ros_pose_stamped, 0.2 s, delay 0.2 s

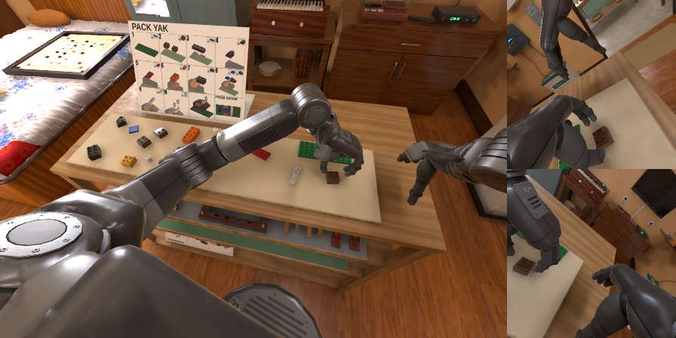R 501 -139 110, 0 0 -100, 97 24 0, 96, tips 15 -12 123, 21 106 124, 4 106 125, -13 107 122, -28 104 102. L 491 11 61, 0 1 -100, -42 91 0, 44, tips 15 -17 124, 24 -76 125, 7 -76 125, -10 -40 66, -22 -39 60. Base. Head 28 50. Camera 97 35 533, 51 30 -81, 47 -88 -4
right_pose: {position: {x: 0.5010, y: -0.1392, z: 0.1100}, orientation: {x: 0.616, y: 0.788, z: 0.001, w: 0.001}}
right_gripper: {position: 0.0960}
right_thumb: {thumb_x: 0.0150, thumb_y: -0.0120, thumb_z: 0.1231}
right_index: {index_x: 0.0211, index_y: 0.1057, index_z: 0.1242}
right_middle: {middle_x: 0.0040, middle_y: 0.1062, middle_z: 0.1253}
right_ring: {ring_x: -0.0125, ring_y: 0.1067, ring_z: 0.1216}
right_little: {little_x: -0.0281, little_y: 0.1044, little_z: 0.1022}
left_pose: {position: {x: 0.4909, y: 0.0106, z: 0.0615}, orientation: {x: -0.214, y: 0.977, z: 0.003, w: 0.001}}
left_gripper: {position: 0.0439}
left_thumb: {thumb_x: 0.0151, thumb_y: -0.0173, thumb_z: 0.1241}
left_index: {index_x: 0.0238, index_y: -0.0763, index_z: 0.1251}
left_middle: {middle_x: 0.0068, middle_y: -0.0760, middle_z: 0.1249}
left_ring: {ring_x: -0.0100, ring_y: -0.0397, ring_z: 0.0664}
left_little: {little_x: -0.0216, little_y: -0.0392, little_z: 0.0600}
base: {forward: 0.0000, left: 0.0000, turn_left: 0.000}
head: {pan: 0.487, tilt: 0.871}

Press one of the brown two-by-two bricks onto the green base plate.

right_pose: {position: {x: 0.5009, y: -0.1389, z: 0.1104}, orientation: {x: 0.616, y: 0.788, z: 0.000, w: 0.001}}
right_thumb: {thumb_x: 0.0149, thumb_y: -0.0119, thumb_z: 0.1231}
left_pose: {position: {x: 0.4926, y: 0.0108, z: 0.0448}, orientation: {x: -0.214, y: 0.977, z: 0.003, w: 0.001}}
left_gripper: {position: 0.0410}
left_thumb: {thumb_x: 0.0151, thumb_y: -0.0203, thumb_z: 0.1241}
left_index: {index_x: 0.0238, index_y: -0.0743, index_z: 0.1251}
left_middle: {middle_x: 0.0068, middle_y: -0.0741, middle_z: 0.1249}
left_ring: {ring_x: -0.0101, ring_y: -0.0402, ring_z: 0.0661}
left_little: {little_x: -0.0214, little_y: -0.0392, little_z: 0.0601}
base: {forward: 0.0001, left: 0.0000, turn_left: 0.000}
